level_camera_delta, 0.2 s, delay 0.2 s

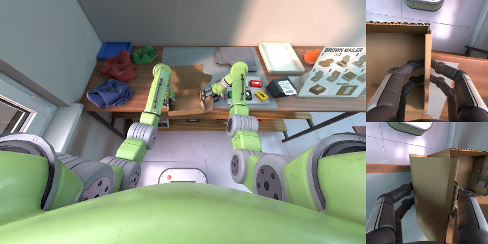R 157 677 493, -49 87 -5, -87 -49 -8, 38, tips 18 -27 146, 18 27 146, -18 26 146, -18 -27 146. L -96 685 469, 0 100 1, -100 0 -9, 3, tips 18 10 144, 18 -9 144, -18 -9 143, -18 10 144. Base. Head 0 64. Camera 725, 0 90 44, 100 0 0

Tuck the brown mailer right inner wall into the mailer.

R494491500498500513523t500488500i500518500m500519500r500490501 L501505499499500500497t500482490i500524488m500523488r500471482 B500500500
